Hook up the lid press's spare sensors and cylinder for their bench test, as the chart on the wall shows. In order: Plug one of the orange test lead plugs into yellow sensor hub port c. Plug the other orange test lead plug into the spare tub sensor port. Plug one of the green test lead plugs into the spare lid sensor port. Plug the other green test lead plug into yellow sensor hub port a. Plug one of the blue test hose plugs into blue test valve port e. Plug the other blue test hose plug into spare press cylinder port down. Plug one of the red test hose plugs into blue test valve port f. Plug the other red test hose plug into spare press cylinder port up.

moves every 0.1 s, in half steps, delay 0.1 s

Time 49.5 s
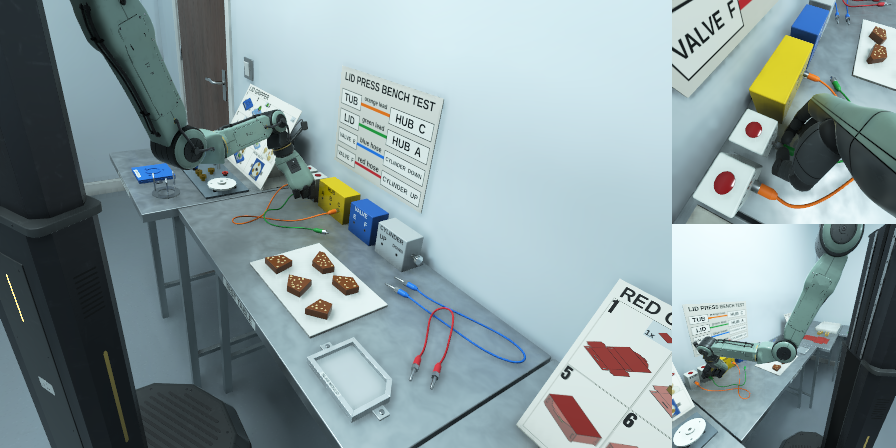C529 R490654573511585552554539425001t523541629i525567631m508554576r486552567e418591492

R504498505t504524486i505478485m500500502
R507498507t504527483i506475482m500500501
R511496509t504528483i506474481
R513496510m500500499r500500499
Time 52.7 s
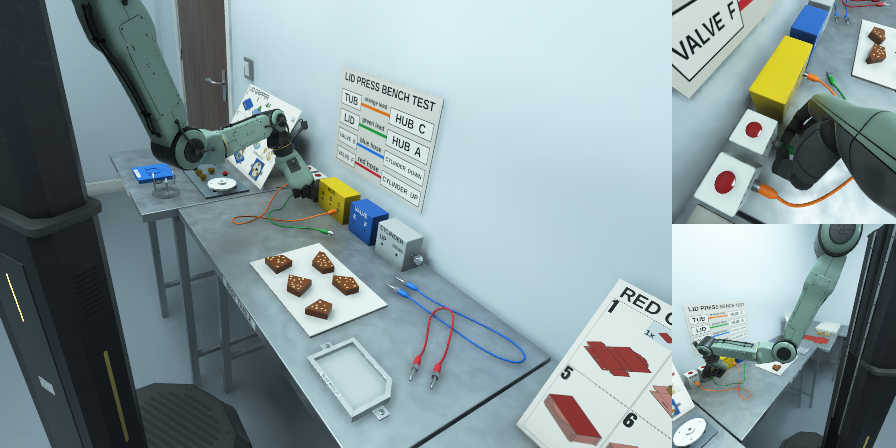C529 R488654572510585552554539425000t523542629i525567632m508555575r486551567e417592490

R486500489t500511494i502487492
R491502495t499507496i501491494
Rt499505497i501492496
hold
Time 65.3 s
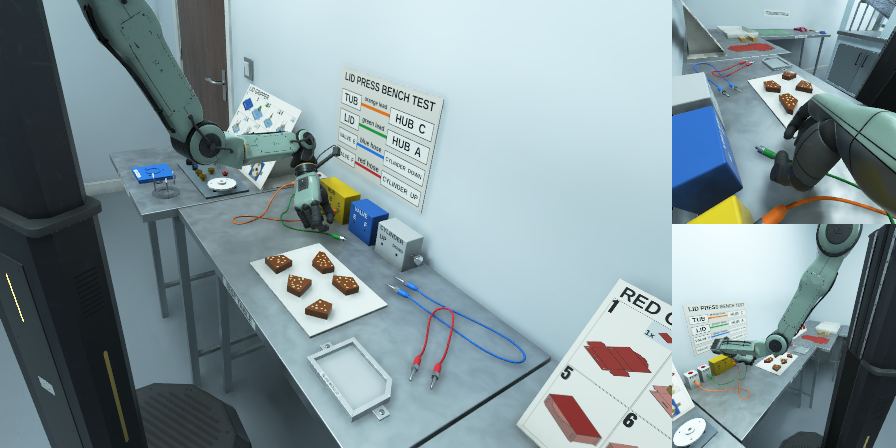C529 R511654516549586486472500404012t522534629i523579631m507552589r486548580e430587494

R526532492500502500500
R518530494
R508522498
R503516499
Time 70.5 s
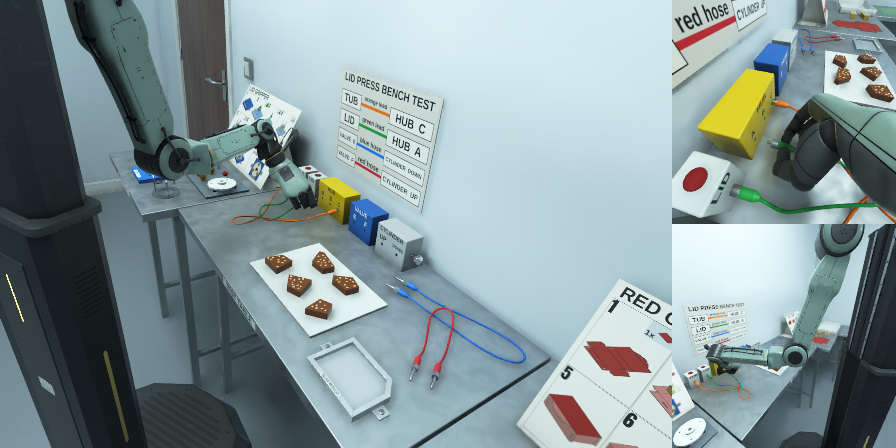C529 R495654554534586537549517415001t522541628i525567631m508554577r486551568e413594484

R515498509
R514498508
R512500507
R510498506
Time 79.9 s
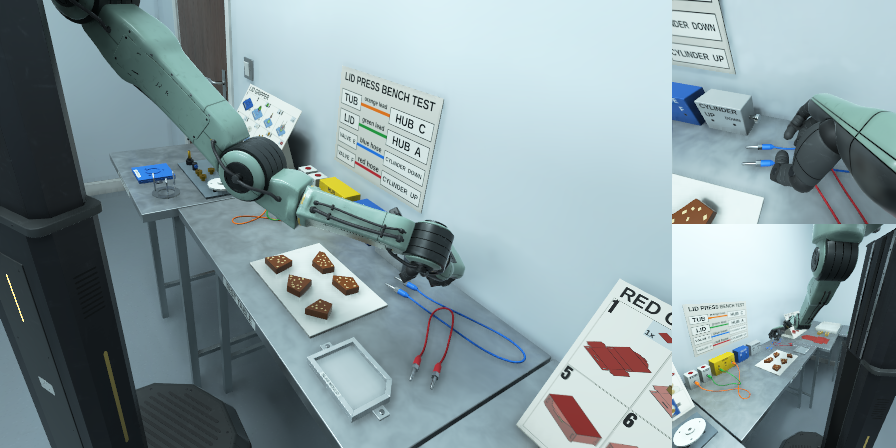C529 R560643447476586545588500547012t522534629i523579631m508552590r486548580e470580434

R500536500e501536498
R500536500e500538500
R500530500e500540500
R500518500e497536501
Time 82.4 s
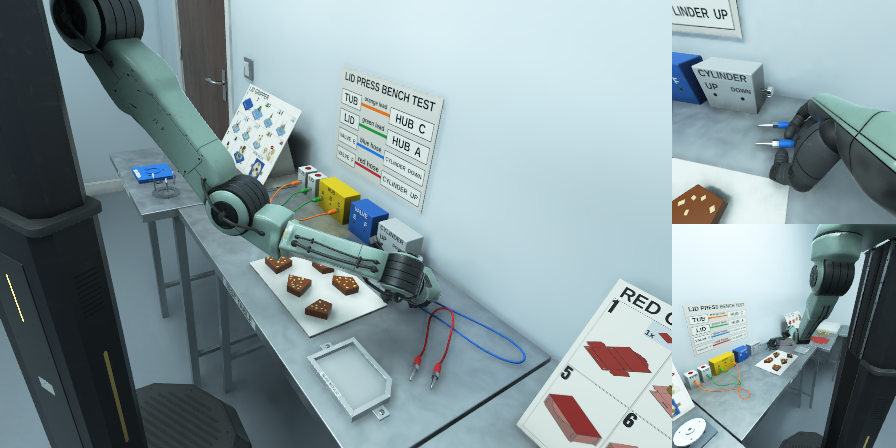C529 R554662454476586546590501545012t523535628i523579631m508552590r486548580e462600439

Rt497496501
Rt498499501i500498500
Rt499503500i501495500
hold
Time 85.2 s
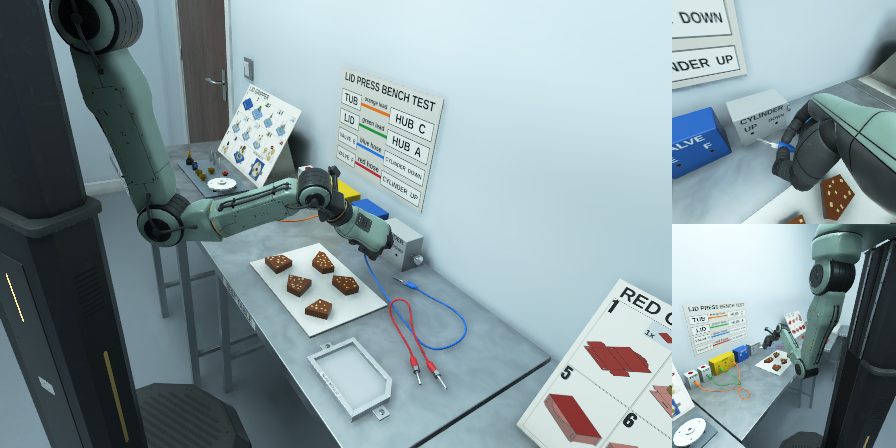C529 R532645483512586549593507464000t523541628i525567631m508554576r486552567e412624462

R455500562501540505500
R456502560502540504500
R456504560502540504500
R456510560502540504500
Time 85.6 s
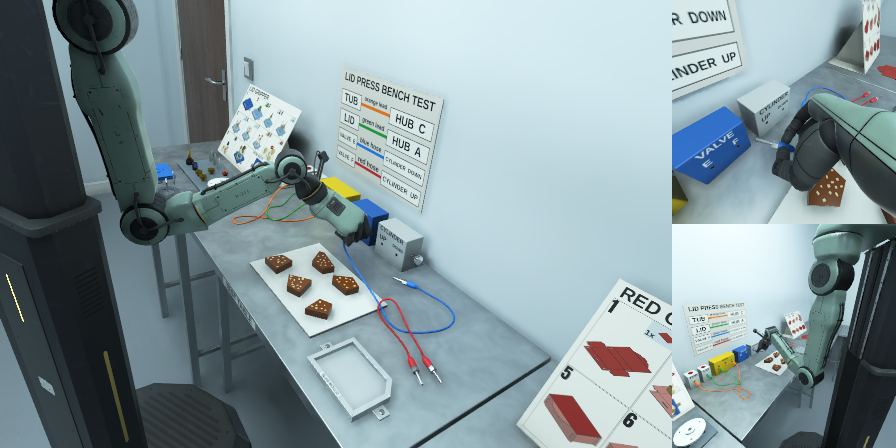C529 R522645496526586544577509437000t523541628i525567631m508554576r486552567e404625463

R455516562502540504500
R461524560502538504500
R474532554502532504500
R487536544502522504500
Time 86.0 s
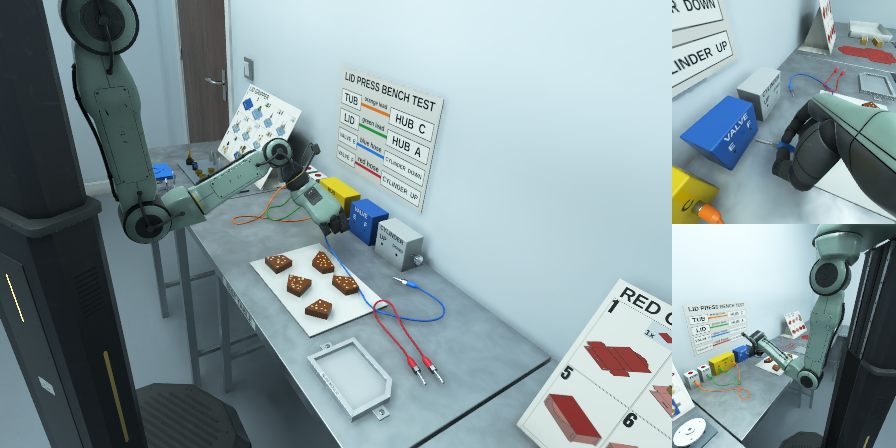C529 R514649509537586535555511417000t523541628i525567631m508554576r486552567e406625466

R502528527
R509516512501502503500t500508497
Rt500507497i501493496
R502500501t500504498i501496497m500501499
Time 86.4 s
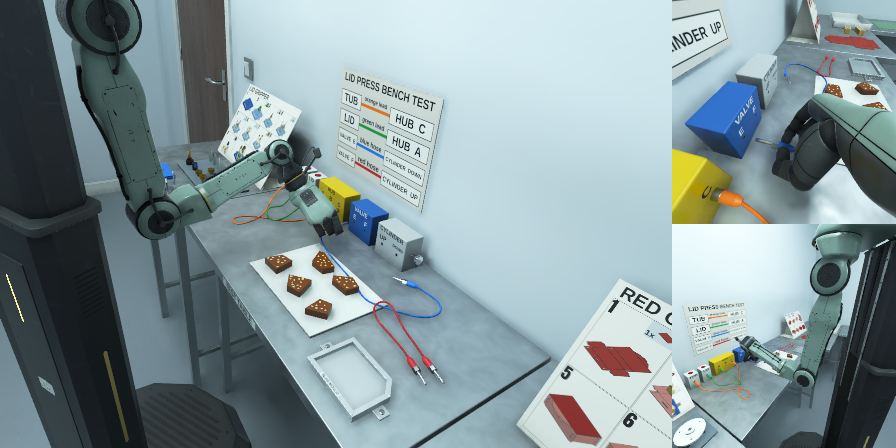C529 R514654514538586533548512413000t523541629i525567631m508554576r486552567e408624468

Ri501496498
Rt500504499m500500501
Rr500499501
hold
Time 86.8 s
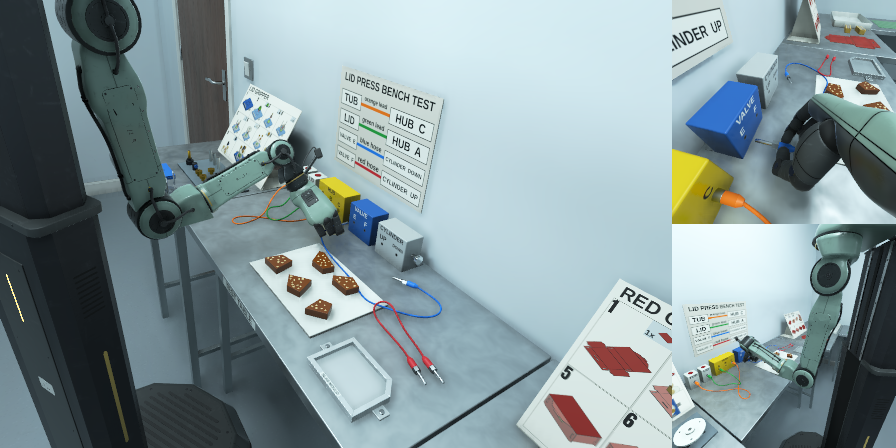C529 R514654514538586533548512413001t523541629i525567631m508554575r486552567e408624469

hold
hold
hold
R507500504498504503500
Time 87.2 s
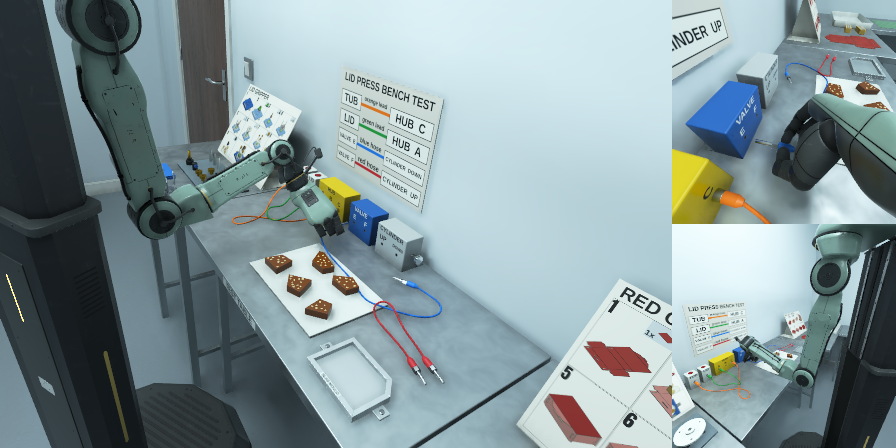C529 R514654514538586533548512413001t523541629i525567631m508554577r486551568e408624469

R514498508497508505500
R515498509497506505500i501495497
R515500509
R514500508
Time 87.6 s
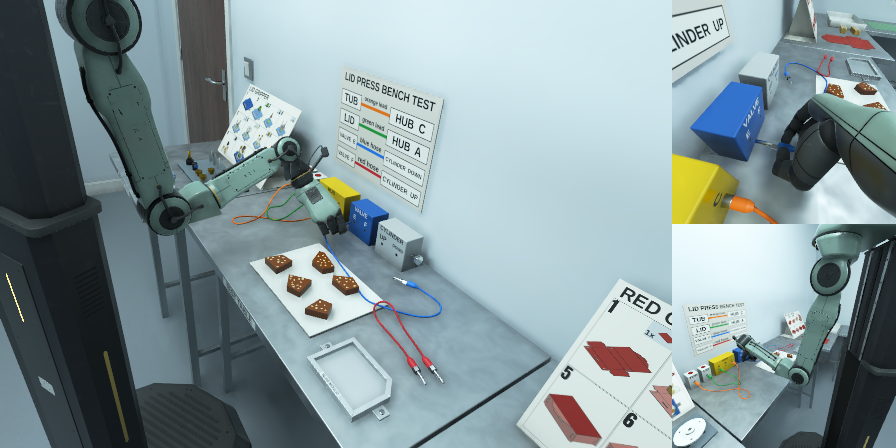C529 R517654516536588530544512411001t523541629i525567631m508554577r486551568e413623473

R514498508
R512500507
R509500505
R505498503
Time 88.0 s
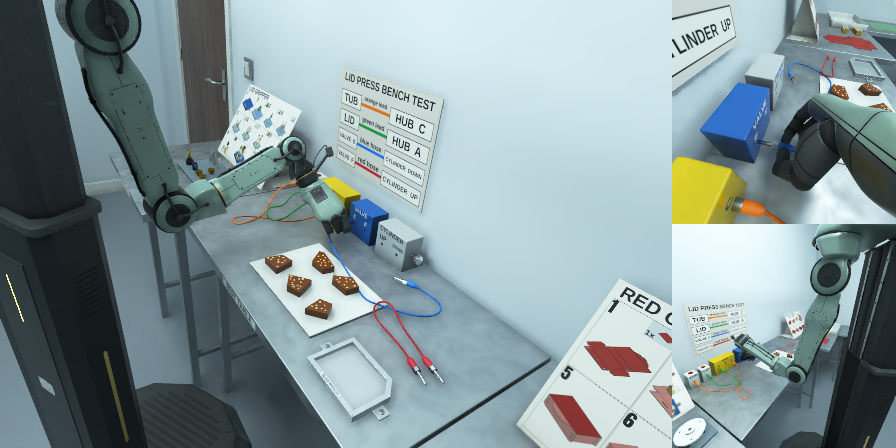C529 R520654517536588530544512411001t523541629i525567631m508554577r486551568e416623474

hold
hold
hold
R501500503t501506497m500500501r500500501
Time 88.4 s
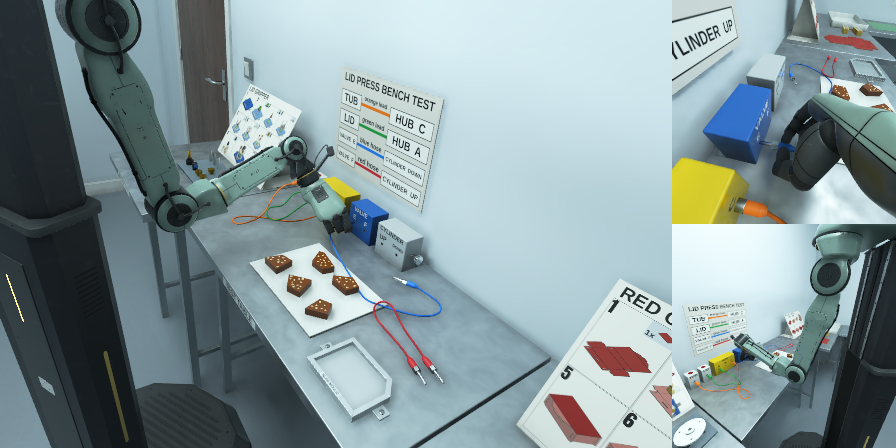C529 R520654517536588530544512411001t523541629i525567631m508554577r486551568e416623475

R504500505t501510495i501491495
R509498508t502513494i502488493
R513498510t502513494m500500499r500500499
R516498512t503515493i503485491
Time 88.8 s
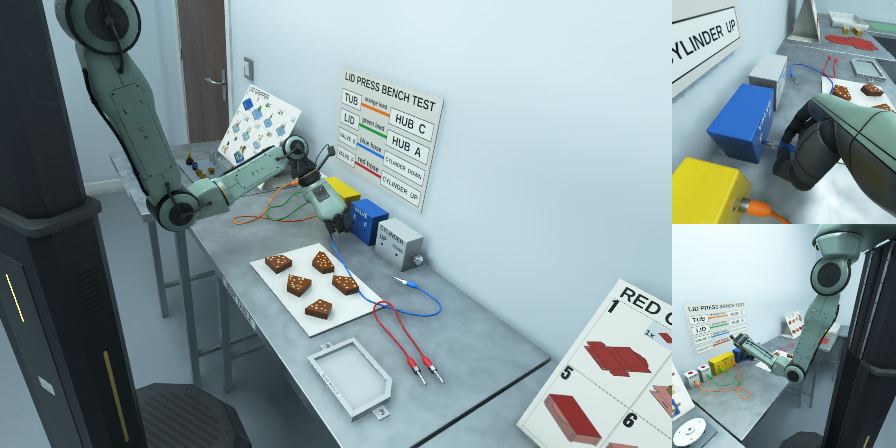C529 R521654519536588530544512411000t522542629i525567631m508554577r486551569e417622476

R519498514t504518491i504482489
R519498514t503520489i504480487m500500499
R523496516t505523487i504477484
R525498517t507524486i506475481r500501499
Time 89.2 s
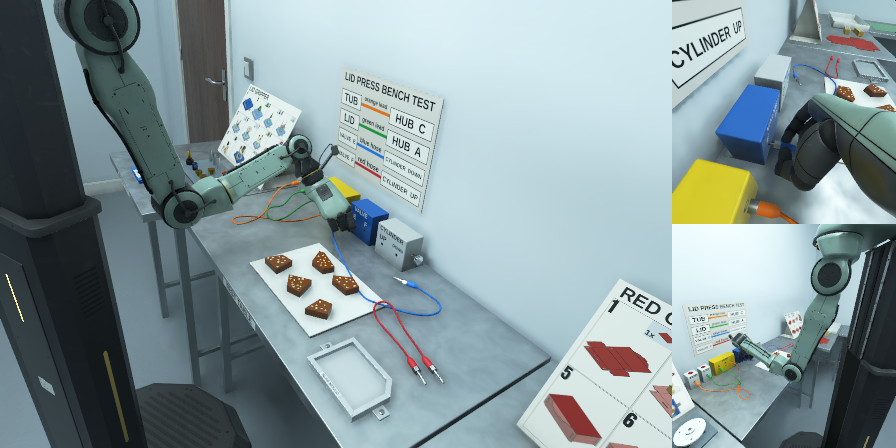C529 R523654520536588530544512411000t519543628i525568632m508554576r486551568e420622478

R525498517t507525485
R518498513
hold
hold
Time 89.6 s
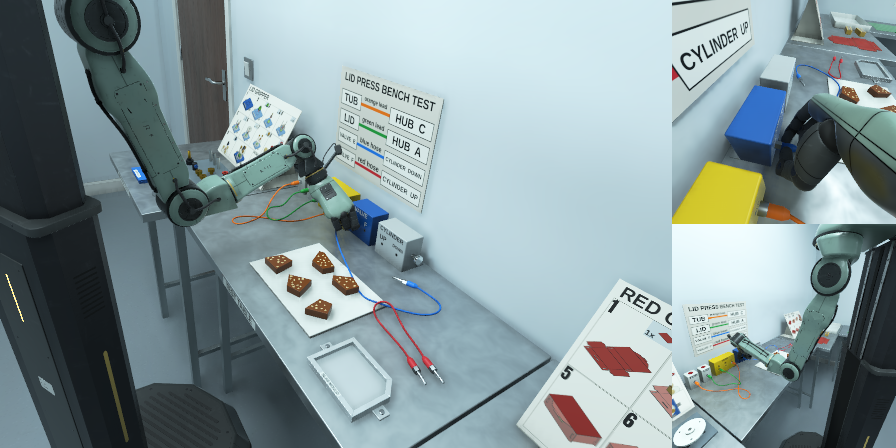C529 R525654522536588530544512411000t519543628i524568632m508554576r486552567e422621479

R506498506
R503498502
R500500500
R497500498
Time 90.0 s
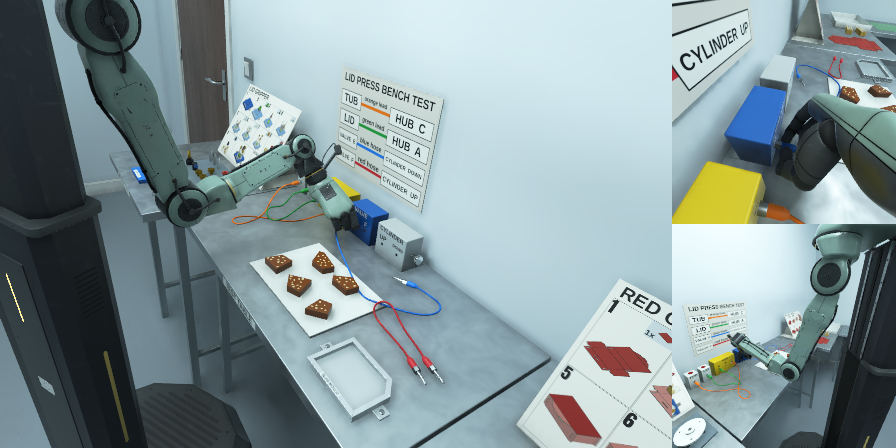C529 R525654522537588530545512411000t519543628i524568632m508554576r486552567e421621478

R495500497500502500500
hold
hold
R498500499t503514493i503486491
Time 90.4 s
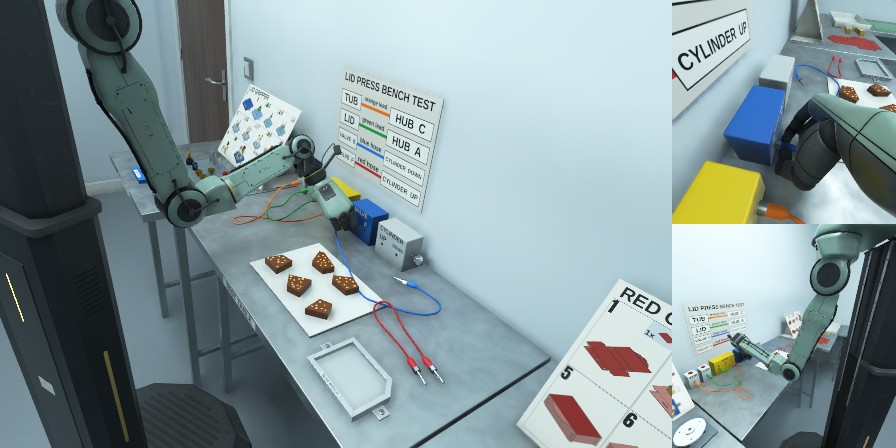C529 R525654522537588530544512411000t520543628i524568632m508554576r486552567e421621478

R500500500t500499500i500499500
R500498500i500501500
R502498501t500499500
R502498501t500499500i500501500
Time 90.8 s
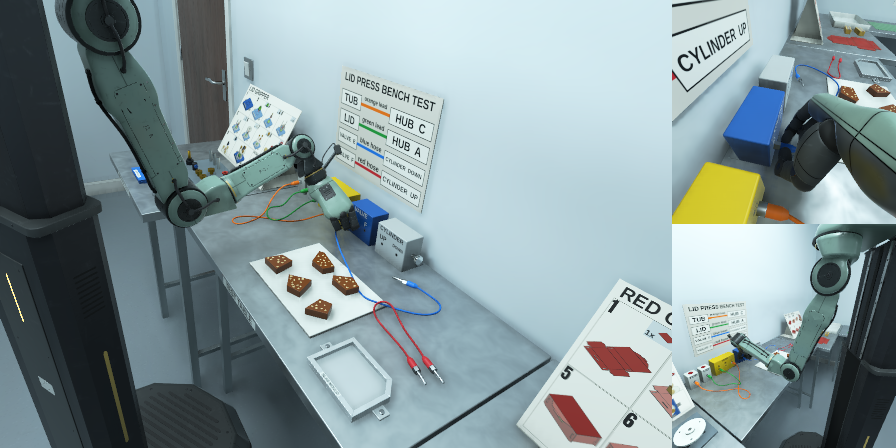C529 R525653521537588530544512411001t520541628i525569632m508554576r486552567e421621478

R500496500t500499500i499501500
R495490497t500495500i499505500m500500501r500500501
R491482492t501492501i499509499m500499506r500498505
R488470485500496500500t502490501i499511498m500498509r500499506
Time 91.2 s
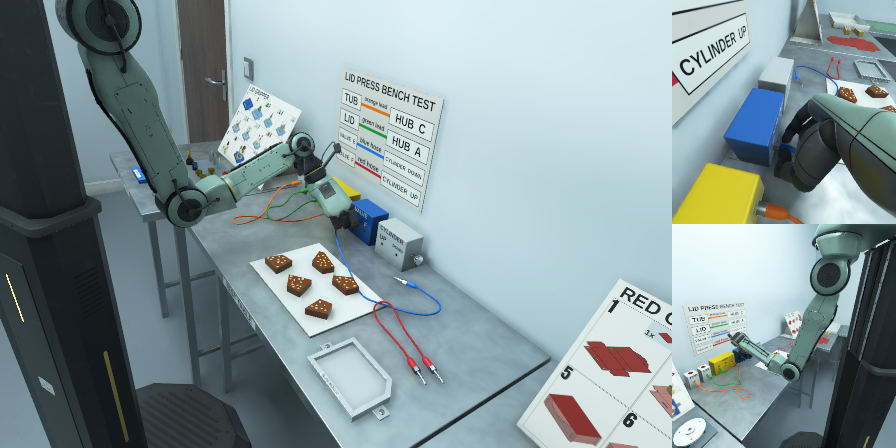C529 R524652521537588530544512411005t520539628i524572632m508554576r486552568e421621478

R492460479500490500500t502494500i499507499m500498509r500499506
R509454463498472499500t501498500m500500507r500499506
R526454450498454496500r500498505
R539464440499448495500m499501503r500498505
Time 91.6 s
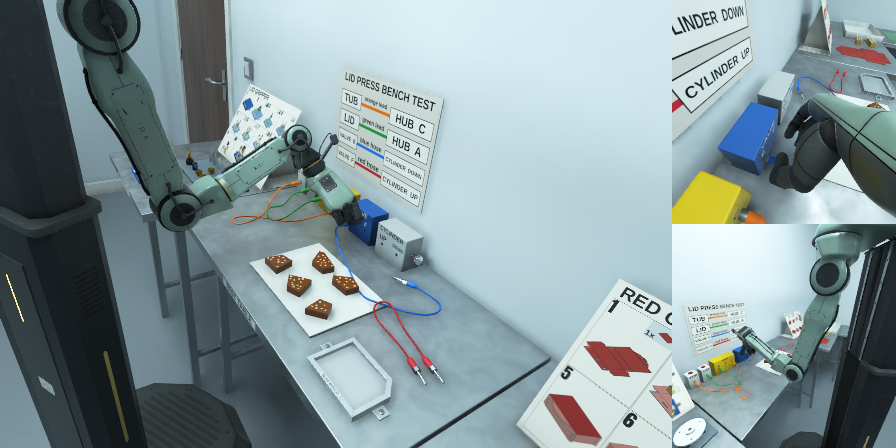C529 R526642513531588536562511422016t522532629i523581631m508552588r486549577e418623473

R547476435499450495500
R551484432500452496500m500500501
R552490431500454496500
R552494431500456496500
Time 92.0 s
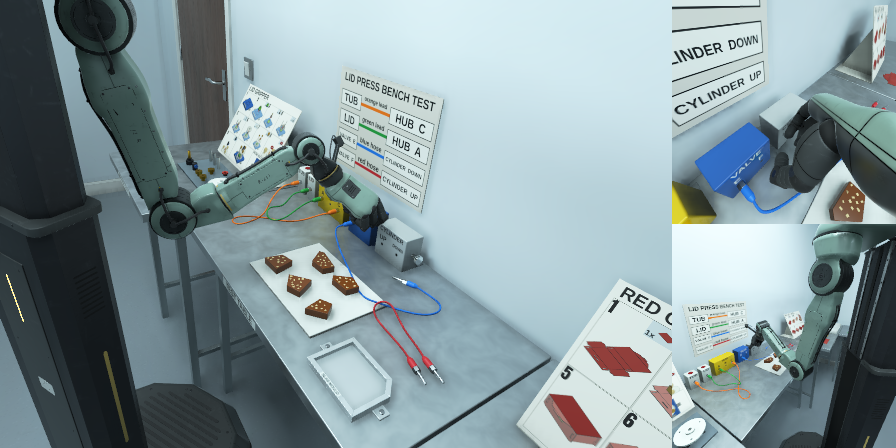C529 R536638499517587545587508451016t522532629i523581631m508552589r486548580e421622467

R551496428500456496500
R555496426501454494500
R555500426501454494500
R555504426501454494500
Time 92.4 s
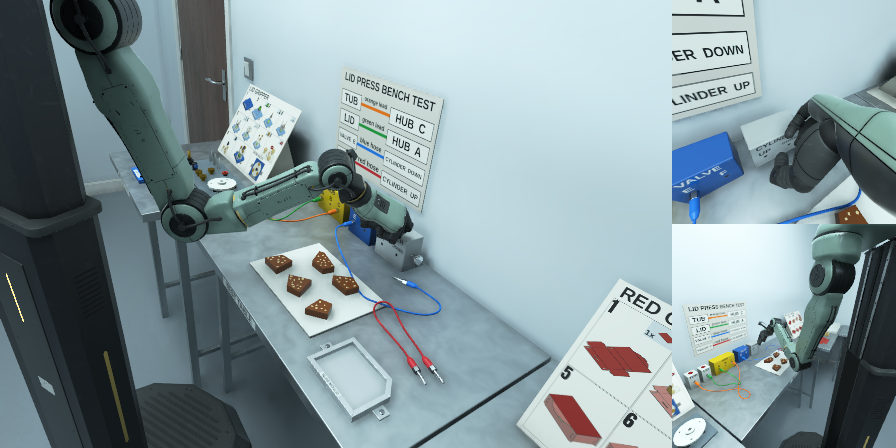C529 R546637485505587549598506480016t522532629i523581631m508552589r486548580e430620462

R554508427502454497500
R546512437502460497500
R540516447502466497500
R536518452500470496500
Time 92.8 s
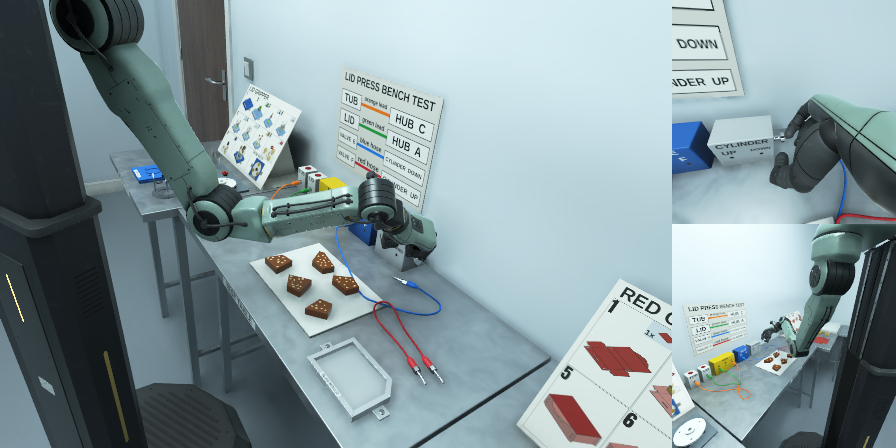C529 R556639470491586550599503513016t522532629i523581631m508552589r486548580e448612452

R531520458499474497500
R524526465501478498500
R523530470501482498500
R522530471499484497500
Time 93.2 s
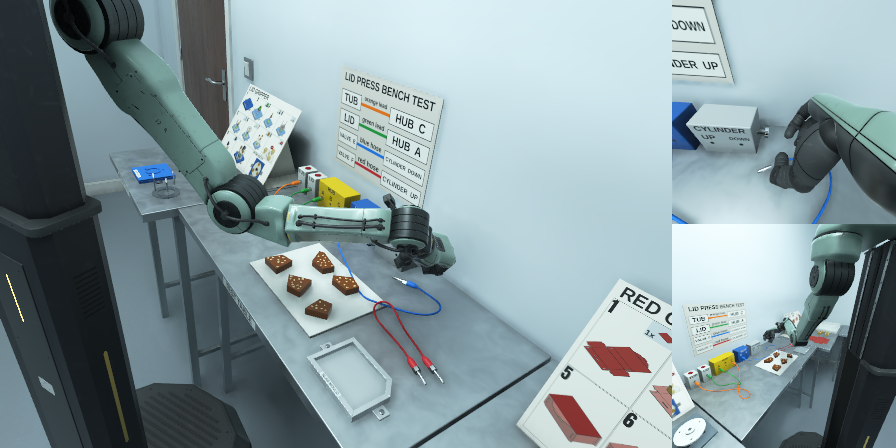C529 R563646461481585549594501535016t522532629i523581631m508552589r486548580e464599442

R517530475499484497500
R514530481498486499500
R508522486498492499500
R504508493
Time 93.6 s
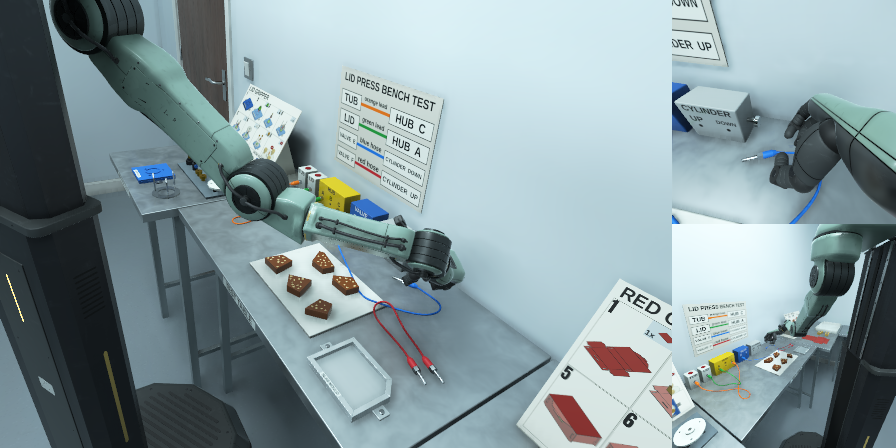C529 R566651456477585547590500544016t522532629i523581631m508552589r486548580e472591438

hold
hold
R499500502500500500500
hold
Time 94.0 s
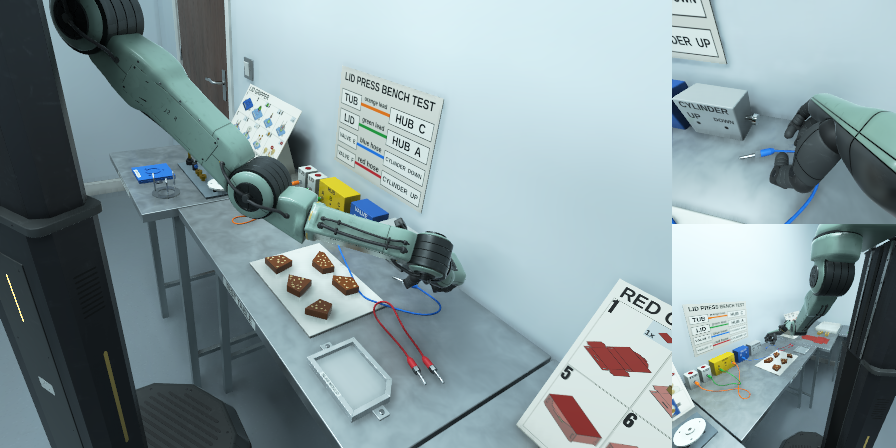C529 R566652456477586546590500544016t522532629i523581631m508552589r486548580e473589438

hold
hold
R499500502
R496506510498500499500
R493516519497498498500
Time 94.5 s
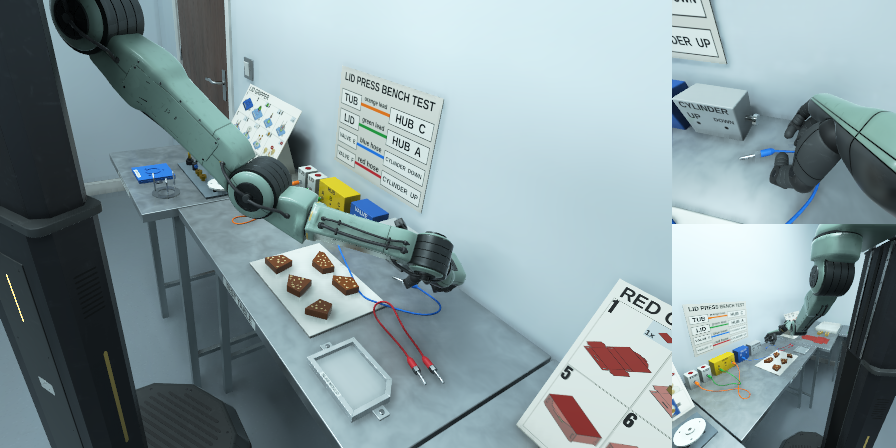C529 R566652456477586546590500544016t522532629i523581631m508552589r486548580e473590438

R488526528493498496500
R485530533490498496500
R488532528
R494530517497498498500
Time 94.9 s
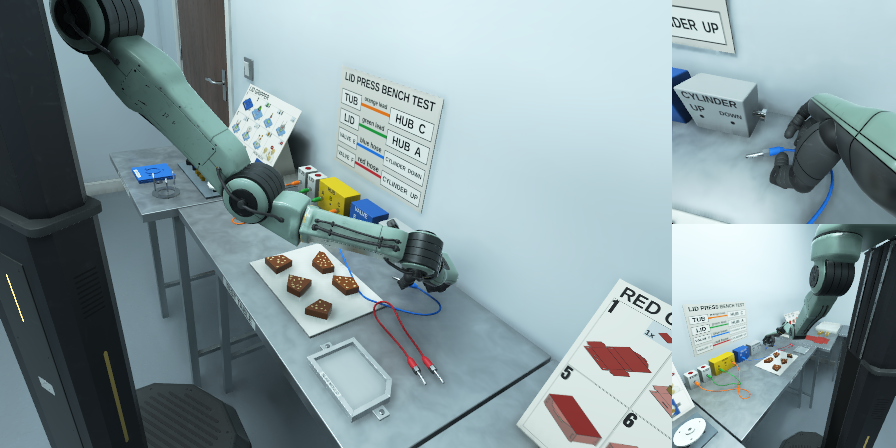C529 R563658462479589541589500545016t522532629i523581631m508552589r486548580e469595443

R495526509
R498516503
R499508502
hold
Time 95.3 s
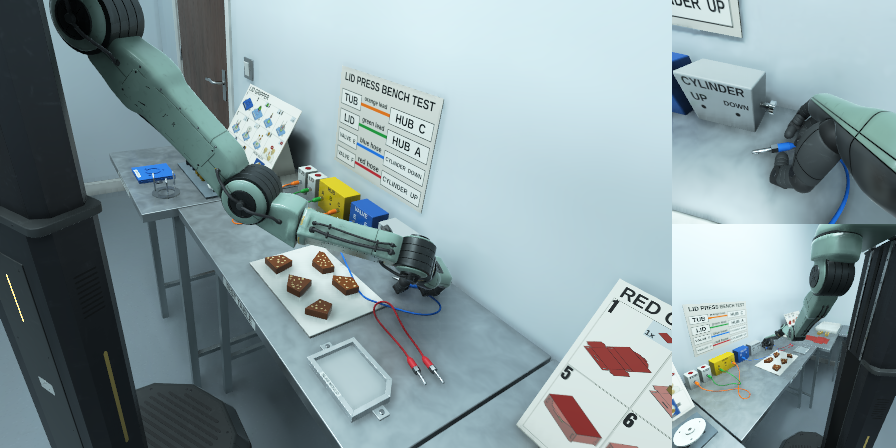C529 R563662464479589540589500546016t522532629i523581631m508552589r486548580e469596444

hold
Rt500503500i500496500
Rt500505500i500495500
Ri500495500
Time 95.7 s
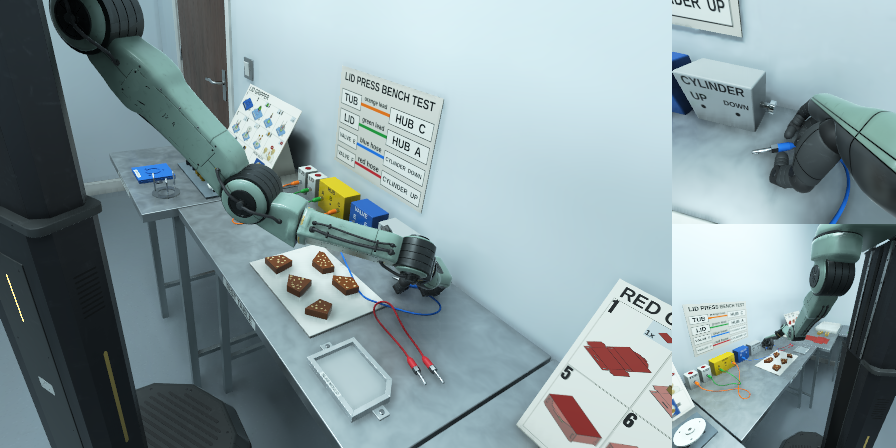C529 R563663464479589540589500546012t522534629i523578631m508552589r486548580e469596444

Ri501495500
Ri501495500
Rt500502500i501495500
Rt500502500i501495500
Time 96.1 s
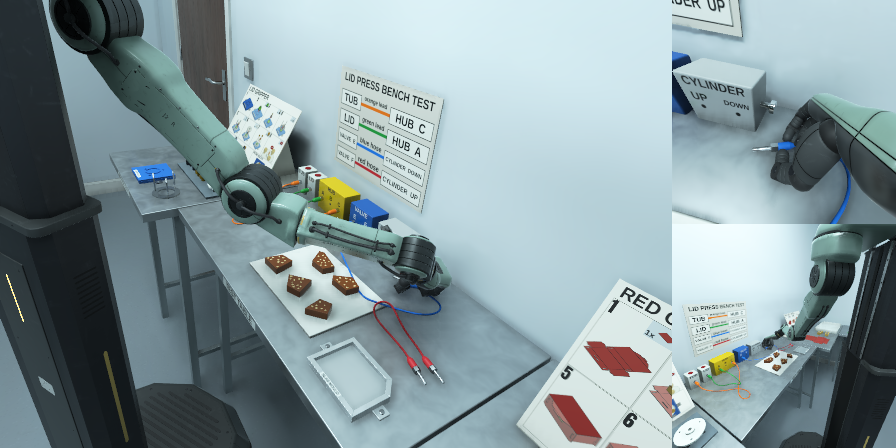C529 R563663464479589540589500546007t522537628i524573631m508552589r486548580e468596444

Rt499503500i500495500
Rt499503500i500495500
Rt499500500i500499499
Rt500503498i501497497m500500498r500500498
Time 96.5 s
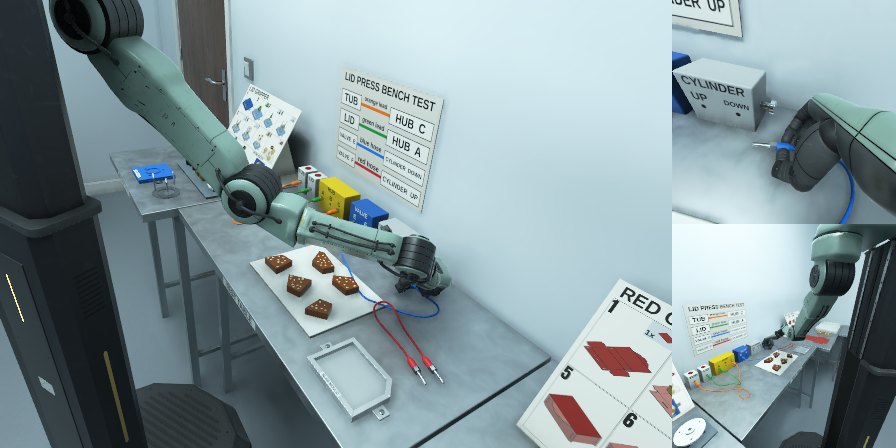C529 R563663464479589540589500546002t522539629i524568631m508552589r486548580e468596444

Rt500506497i501494496m500499496r500500496
R500496500t501507497i501493496
R500486500t501506499i501495499m500500496r500500496
R497472501500504500500t500503499i500498500m500500496r500500497
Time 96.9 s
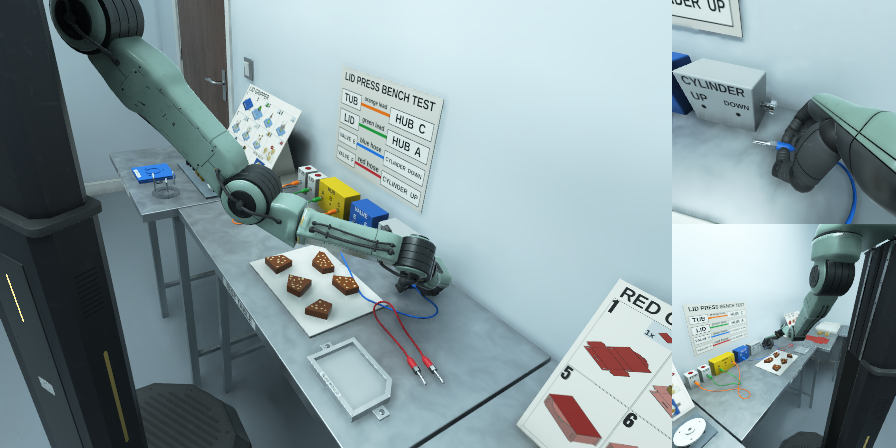C529 R563661464479589540589500546000t523539628i525566629m508552585r486548576e468596444

R489460503500510500500m500500496r500500497
R482456506499518502500t500504498i500497499m500500496r500501497
R477460507501524503500i501496498m500500496r500501497
R475466506501528503500t501506498i501495498m500500496r500501497
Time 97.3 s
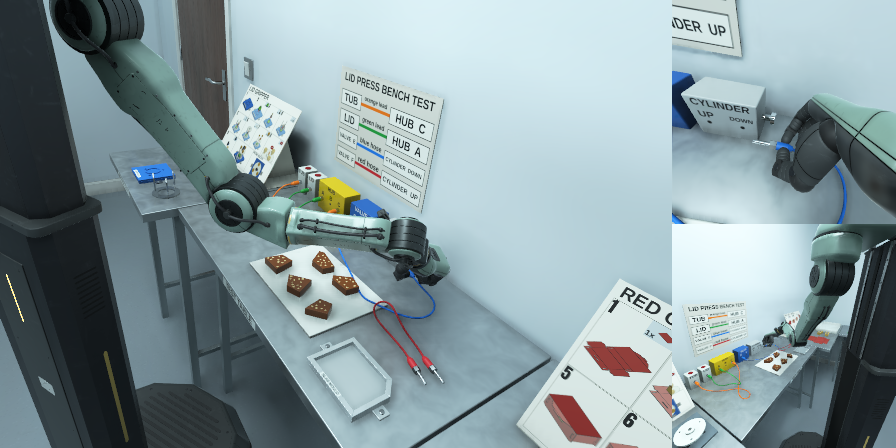C529 R560652465484589542594501534001t522540628i525567630m508552580r486549571e458605447

R475468506501530503500t501506497i501494497m500501497r500501497
R474470508500536504500t501507497i501494497
R471478508500544504500t501508496i502493496m500502498r500501498
R471486508500552504500i501493496r500502499
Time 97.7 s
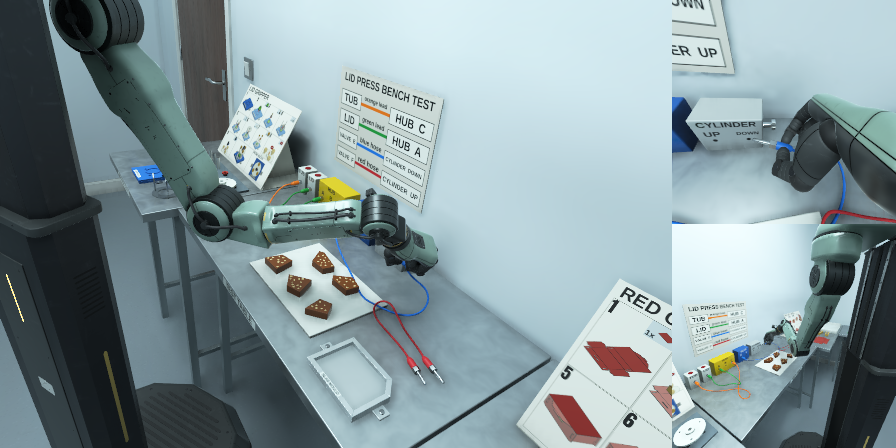C529 R554646466495589545600503506001t523540628i525566630m508553577r486550568e445614452

R474494508499556506500t500509496i501492496
R476498509499556506500
R477500507500558504500
R477502507501558505500
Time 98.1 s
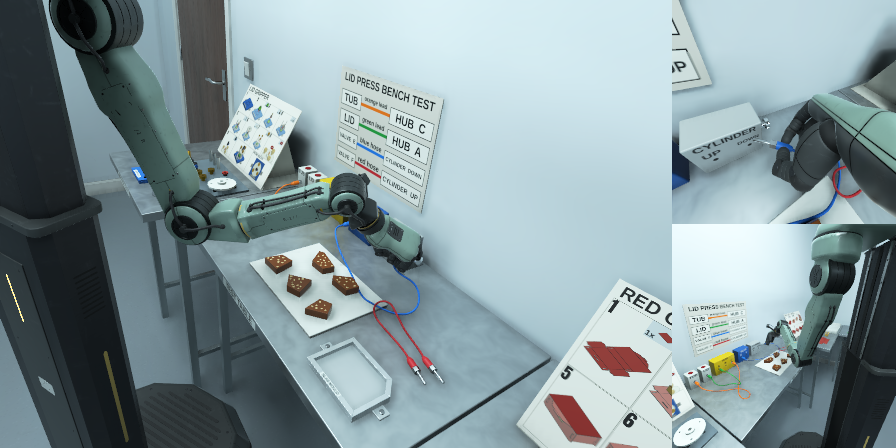C529 R549645468511589543592507462001t522540628i525566630m508554576r486552568e432620458

R476502509501558505500
R472506511501558505500
R465516511501558505500
R463526515501552505500
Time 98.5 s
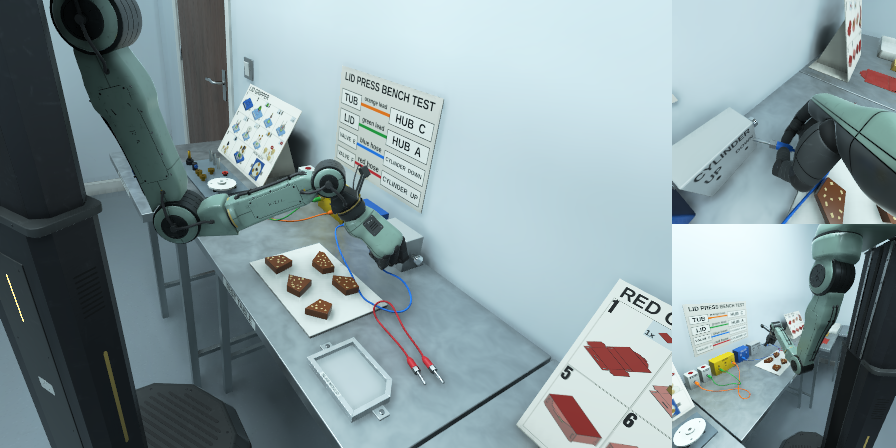C529 R543646469526589537566511426001t522540628i525566630m508554576r486552568e424622463

R464538520501540503500
R478540521501526503500
R496530518501512503500
R507516511t501508497i501493497
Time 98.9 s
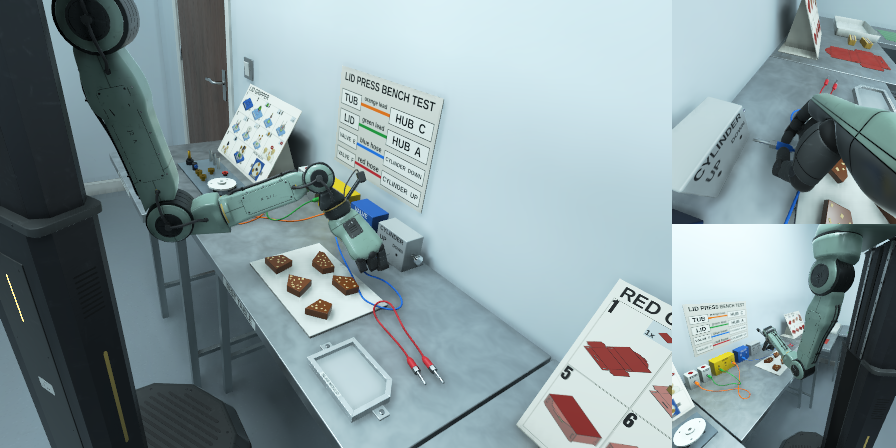C529 R539653473533589531548512413001t522540628i525566630m508554576r486552568e420623465

Rt501505498i501496499r500500499
hold
Rm500500501r500499500
R500500500t500504498
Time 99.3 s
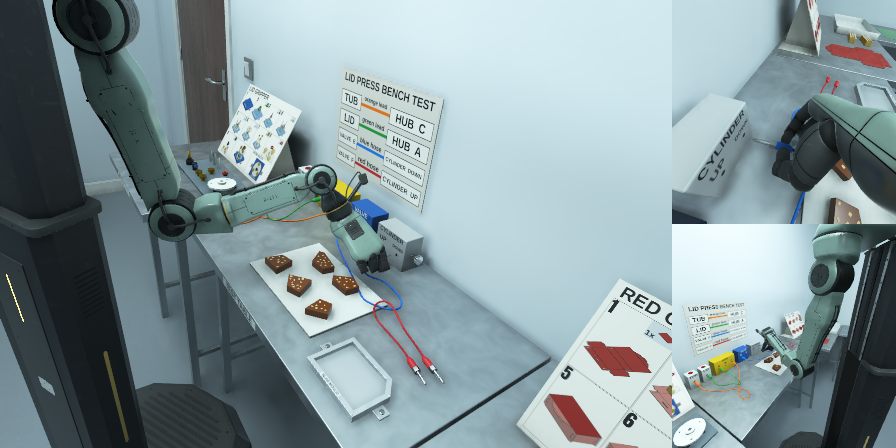C529 R539654474532589531548513413001t523540628i525567631m508554576r486552567e421623465

Rr500500501
hold
hold
R505500503499504502500
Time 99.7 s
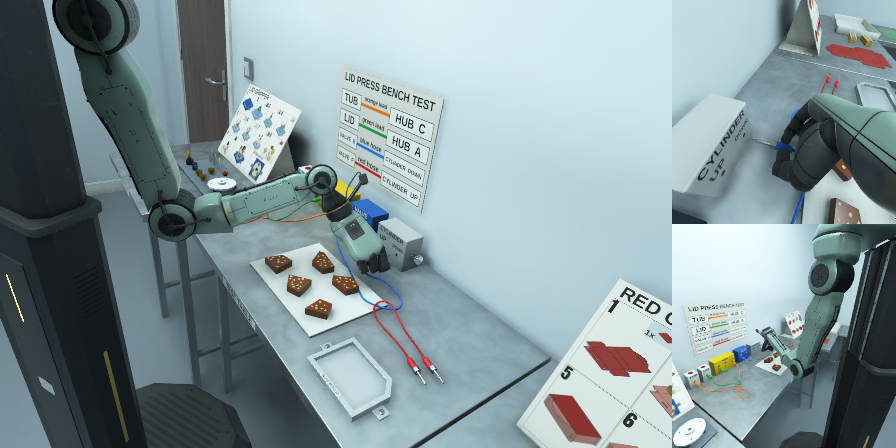C529 R540654474532589531548513413001t523540628i525566631m508554576r486552568e421623465

R512500507497508505500
R514498508
R515498509499504502500
R512500507
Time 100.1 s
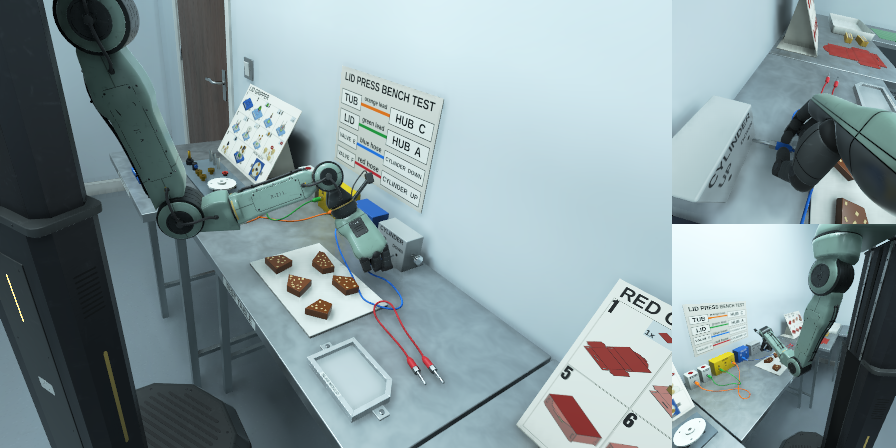C529 R542655475531591529545513411001t523540628i525566631m508554576r486552568e425622467

R512498507
R510500506
R509500505
hold
